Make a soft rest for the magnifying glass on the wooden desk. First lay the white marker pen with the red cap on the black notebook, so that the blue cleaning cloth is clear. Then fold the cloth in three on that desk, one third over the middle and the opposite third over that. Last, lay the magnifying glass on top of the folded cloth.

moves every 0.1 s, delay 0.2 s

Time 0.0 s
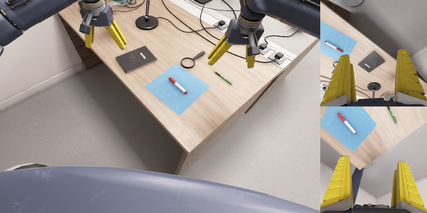C558 R563612362500600500600500490110e630562309 L445613388500600500400500510110e380570333

hold
L503502500500503500500
L508505500500507500490
L517512501500514500500
L526518501500523500482
L534523501500529500500
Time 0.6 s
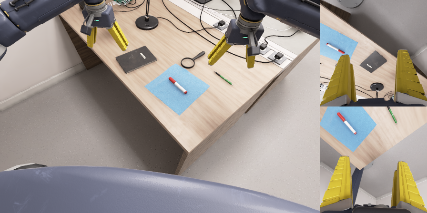C558 R563612362500600500600500490110e630562309 L447615388500600500401500517108e381571334

L537525501500532500491e532529509
L537525502501533500500e534531507
L538525502501533500490e535530506
L538525501501533500500e536529504
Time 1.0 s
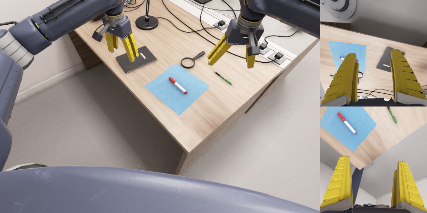C558 R563612362500600500600500490110e630562309 L462625389500600499418501558084e392580338

L538526501500533500490e537529502
L537526501500533500500e538528500
L538526501501533500490e538527498
L538526501501533500500e539526497
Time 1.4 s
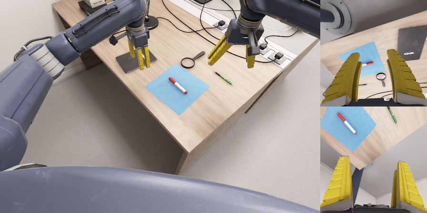C558 R563612362500600500600500490110e630562309 L478636390500600499456501590069e408593340

L538525501501533500490e541525495
L537525502501533500500
L538525502501533500489
L538525501501533499500
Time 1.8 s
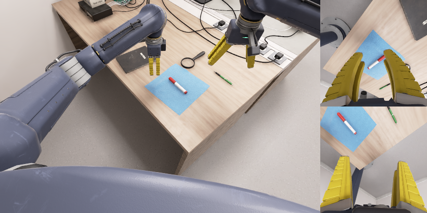C558 R563612362500600500600500490110e630562309 L494647390500600499504501600053e425604339

L538526501501533499490
L536525502501532500500
L535523502502531500496
L528518501502525499500
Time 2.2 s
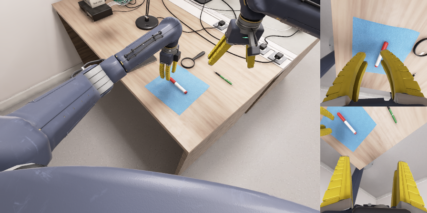C558 R563612362500600500600500490110e630562309 L511658391500600499552501586037e443610337

L519512501501517499500
L509506502501509500500
L503502501
hold
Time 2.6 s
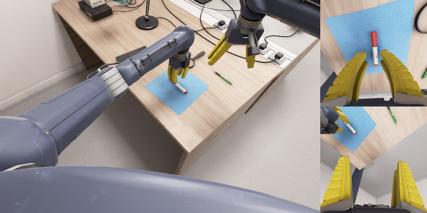C558 R563612362500600500600500490110e630562309 L521665391500600499577501564035e456611335

hold
L500501500
L501506499
L502513498
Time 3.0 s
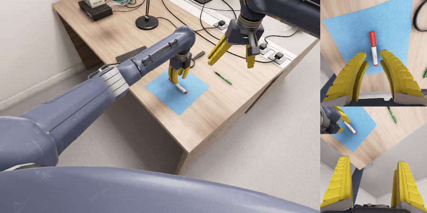C558 R563612362500600500600500490110e630562309 L522665391500600500577500563035e457611335

L504522497
L505527496
L504523497
L501517499
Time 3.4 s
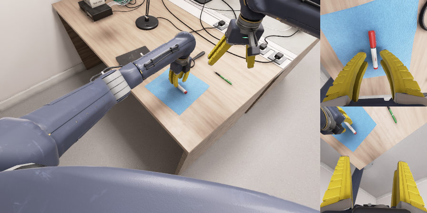C558 R563612362500600500600500490110e630562309 L523673390500600500577501564035e458613333

L500514500
L500512499
L500507500
hold
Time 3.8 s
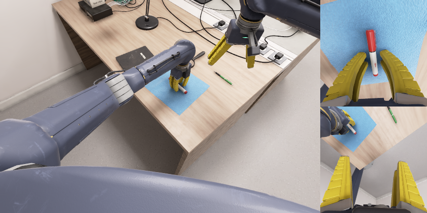C558 R563612362500600500600500490110e630562309 L524680390500600500577500563035e461615331

hold
hold
L499502499500500500490
L499500499500500500490
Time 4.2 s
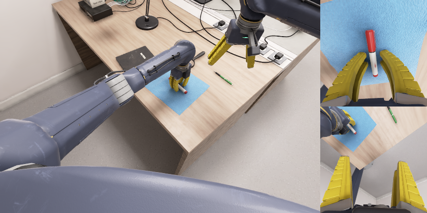C558 R563612362500600500600500490110e630562309 L524680390500600500577500563034e461615331

L500500499500500500490
L500500500
L500500500500500500490
L500500500500500500490
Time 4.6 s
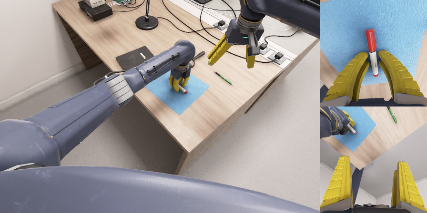C558 R563612362500600500600500490110e630562309 L524680390500600500577500563026e460615331

L500500500500500500490
L500499500500500500490
L500499500500500500491
hold
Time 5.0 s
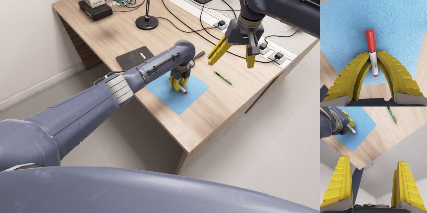C558 R563612362500600500600500490110e630562309 L524680390500600500577500563016e460615331

hold
L500493500
L499483500500500500495
L496469503
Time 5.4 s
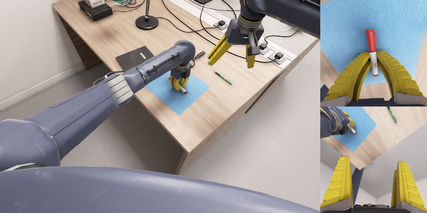C558 R563612362500600500600500490110e630562309 L524680389500600500577500563015e460615331

L491460507500499500500
L479464517501495499500
R499501500 L466476526502491498500
R496505500500498500500 L458489532503490497500
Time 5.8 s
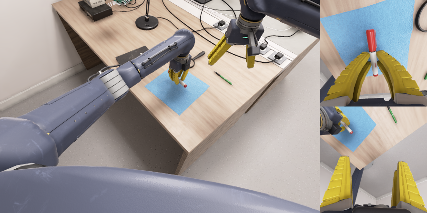C558 R563612362500600500600500490110e630562309 L521666392500600502577499564014e456613334

R491512498500495500490 L456496534504490497500
R483523497500490500500 L456500534504490497500
R475532496500486500481 L456501533504490497500
R469538495500483500500e479535508 L455501533504489498500
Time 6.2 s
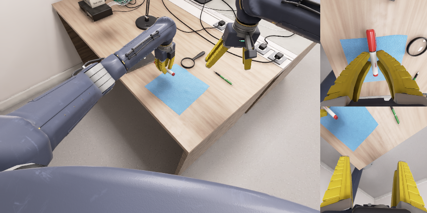C558 R560615361500600500600500496110e629564309 L503661405504600506566493575014e445609337

R468540495500482500473e477539507 L455501533504489498500
R468542495500481500500e475538505 L456500534505490497500
R468542494501481500486e475537504 L456501534505490497500
R468541494501482500500e474538502 L456500534505490498500
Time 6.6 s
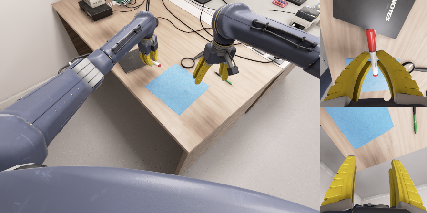C558 R547632359500600499598500521082e620578313 L484662420506599512553487584014e436606339

R468541495501482500489e472538500 L457502533504490498500
R468541495500482500500e471536499 L461512529504491498500
R468541494500482500489e470535497 L469522523504493498500
R469539495501483500500 L483527513503496500500
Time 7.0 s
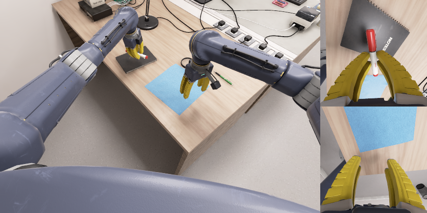C558 R533650357500600500588500548065e609594314 L465663434508598518539480590014e431600342

R472536495501484501495 L495525505
R480526496501488501500 L501520500
R488516498501493500500 L501513500
R494507499 L501507500
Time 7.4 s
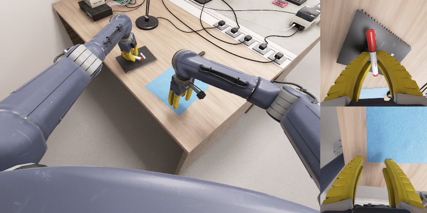C558 R520666355500600499574501568055e596607312 L458674439508597521535478591014e437597344

hold
R500500500
hold
hold
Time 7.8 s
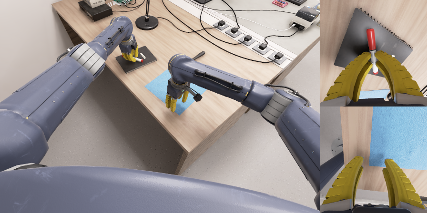C558 R518669354500600500571500571054e593610312 L458675439508597522535477591008e439596344

L500502499499500500507
L500501499499500500519
L500500500
hold
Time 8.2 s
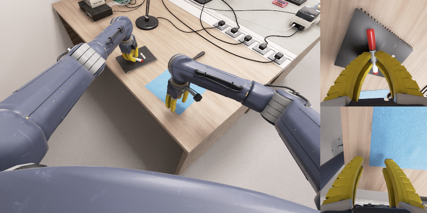C558 R518669354500600500571500570054e593610312 L458675439508597521535477591007e439596344

hold
hold
hold
hold
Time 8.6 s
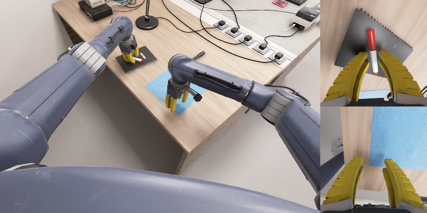C558 R518669354500600500571500570054e593610312 L458675439508597521535478591029e440596344

L500494498
L500487496500500500509
L503478489499502500500
L509473479498504501518
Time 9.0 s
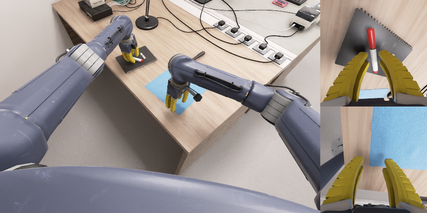C558 R518669354500600500571500570054e593610312 L458673439508597521535478591029e438597344

L515474469497507502500
L521481462495509502525
L525489458494510502500
L525495457494510503500
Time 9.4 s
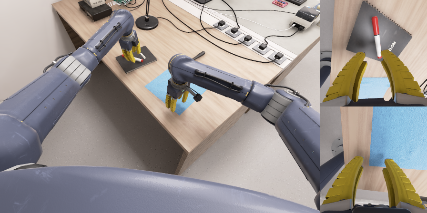C558 R518669354500600500571500570054e593610312 L463662428507598518542481589046e426604339

L525501456494511503500e494511492
L525507456494511503500
L523512456494510503500
L523515457494510503500
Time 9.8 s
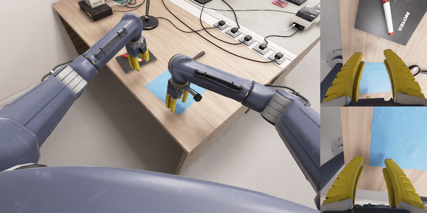C558 R518669354500600500571500570054e593610312 L474661410504599511556489582055e421610334

L522515459494510502500
L520513463494509502500
L514510473496506502500
L509507484497503501500
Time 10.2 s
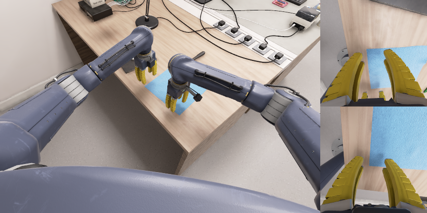C558 R518669354500600500571500570054e593610312 L483666392501600504567497574055e421616330

L505503492498502500500
hold
hold
hold
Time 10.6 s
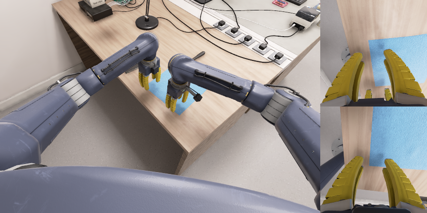C558 R518669354500600500571500570054e593610312 L486669386500600500571500571055e422618329

R500504500 L500504501
R500509500 L500509500
R500516500 L500515500
R499519500 L500519500
R499518500 L500519500
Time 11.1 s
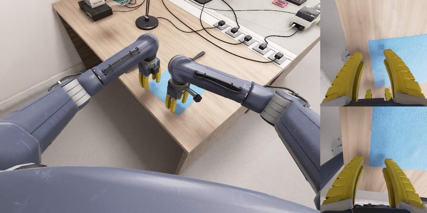C558 R518671354500600500571500570054e593611311 L486671386500600500571500570055e422619329

R500514500 L500515500
R500511500 L500510500
R500508500500500500486 L500508500500500500486
R502505502 L502506502
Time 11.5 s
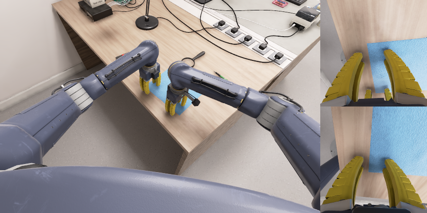C558 R518678354500600500571500570054e591616309 L487678386500600500571500571055e424622327

R505504504500500500472e501504496 L505503504500500500472
R506504505 L506503505
R507504505500500500461 L506504505500500500464
R506504505 L505504505
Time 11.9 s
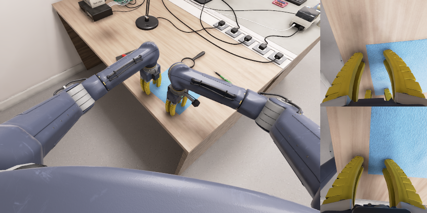C558 R518680355500600500571500570052e590617308 L487680387500600500571500571049e426622327

R506504504499500501490 L504504505500500501490
R505504504499500501490 L505503505500500501492
R505504505500500500492 L505503505500500500492
R504503503500500500492 L503503503500500500493
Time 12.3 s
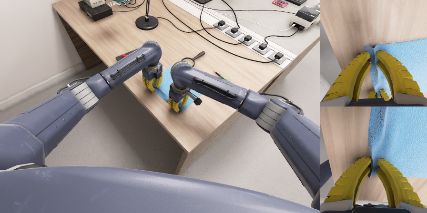C558 R521680358500600500571500571014e591617308 L490681389500600500571500571014e429621328

R502504501500500500490
R502504501500501500490
R501504500499500500490 L500502500500500500495
R500503499499500500495
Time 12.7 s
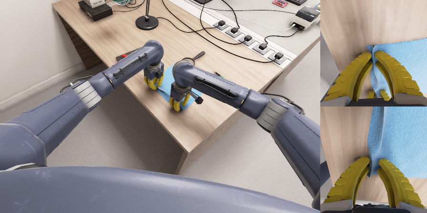C558 R522680359500600501571499571019e592617308 L491681391500600500571500571006e431621329

R500502499500500500493
R500498499 L500498500
R501494501499500500495 L501494500e502500500
R502490502 L501490501
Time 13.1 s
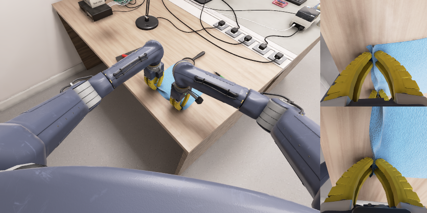C558 R522681359500600500571499570002e591617308 L491681391500600501571499571002e431621329

R501490502 L502490501
R501494501
hold
hold
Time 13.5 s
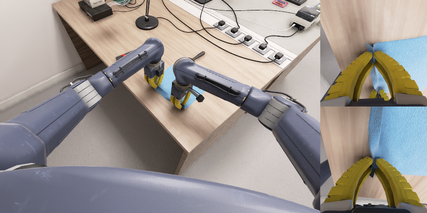C558 R523677359500600500571500570006e592615309 L492677391500600501571500571001e431620329

hold
hold
hold
hold
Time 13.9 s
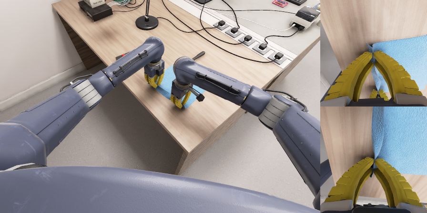C558 R523677360500600500571500570001e592614309 L492677391500600500571500571001e431620329

hold
hold
hold
hold
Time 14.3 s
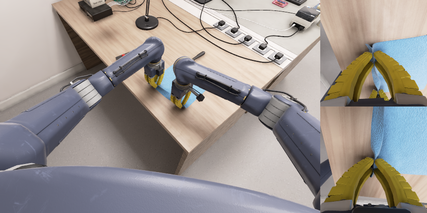C558 R523677360500600500571500570001e592614309 L492677391500600500571500570001e431620329

hold
hold
hold
hold
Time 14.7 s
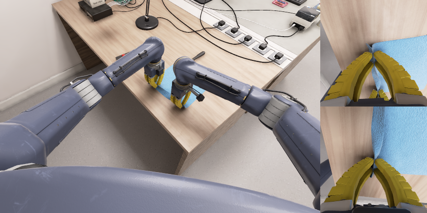C558 R523677360500600499571500570001e592614309 L492677391500600500571500571001e431620329

hold
hold
hold
hold
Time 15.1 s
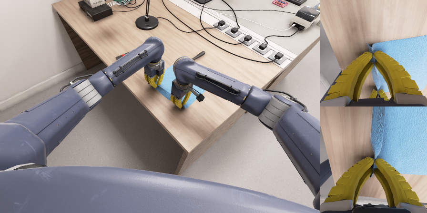C558 R523677360500600499571500570001e592614309 L492677391500600500571500571001e431620329

hold
hold
hold
hold
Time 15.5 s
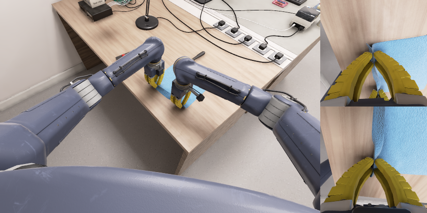C558 R523677360500600499571500570001e592614309 L492677391500600500571500571001e431620329

hold
hold
hold
hold
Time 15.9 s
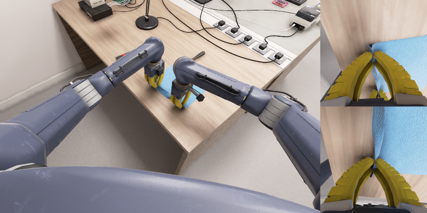C558 R523677360501600500571500570001e592614309 L492677391500600500571500571001e431620329

hold
hold
hold
hold
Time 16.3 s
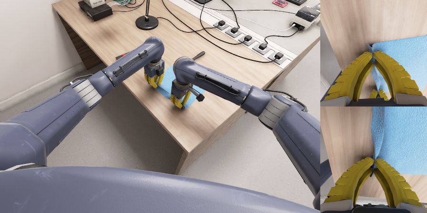C558 R523677360500600500571500570000e592614309 L492677391500600500571500571001e431620329

hold
hold
hold
hold
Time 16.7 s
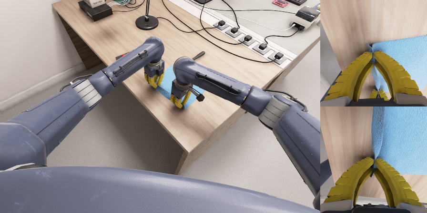C558 R523677360500600500571500570000e592614309 L492677391500600500571500571001e431620329

hold
hold
hold
hold
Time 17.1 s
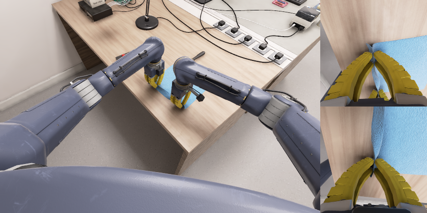C558 R523677360500600500571500570001e592614309 L492677391500600500571500570001e431620329

hold
hold
hold
hold
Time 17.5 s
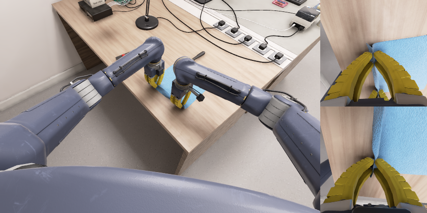C558 R523677360500600500571500570001e592614309 L492677391500600500571500571001e431620329

hold
hold
hold
hold
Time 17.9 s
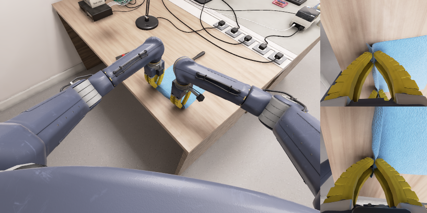C558 R523677360500600500571500570000e592614309 L492677391500600500571500571001e431620329

hold
hold
hold
hold
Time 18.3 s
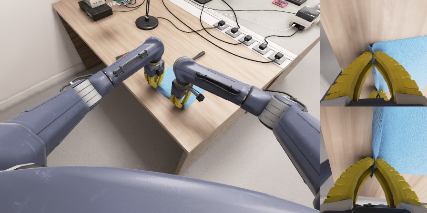C558 R523677360500600500571500570000e592614309 L492677391500600500571500571001e431620329

hold
hold
hold
hold
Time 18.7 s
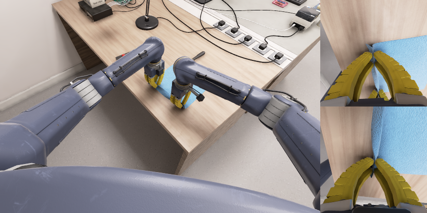C558 R523677360500600500571500570000e592614309 L492677391500600500571500571001e431620329

hold
hold
hold
hold
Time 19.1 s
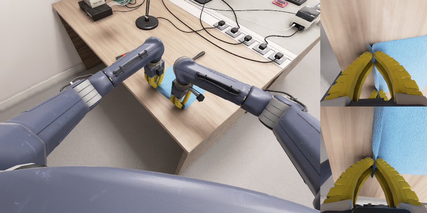C558 R523677360500600500571500570000e592614309 L492677391500600500571500571001e431620329

hold
hold
hold
hold
